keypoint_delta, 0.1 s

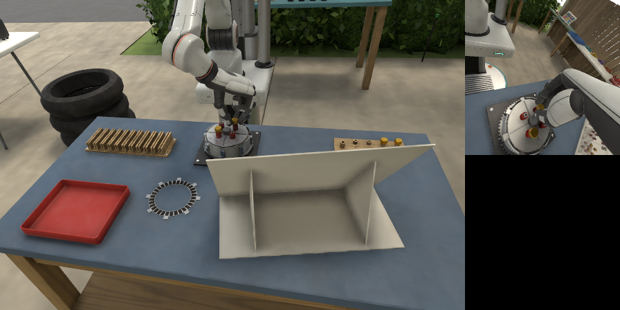R -31 531 819, -1 100 1, 88 0 48, 10, tips 21 50 177, 33 81 178, 9 82 178, -15 61 79, -31 59 72. Base. Camera 636, -4 64 77, 100 7 0

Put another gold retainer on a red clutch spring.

R500500501507500510494500489t502518494i498493498m500491496r500500499l501500500 B500500500
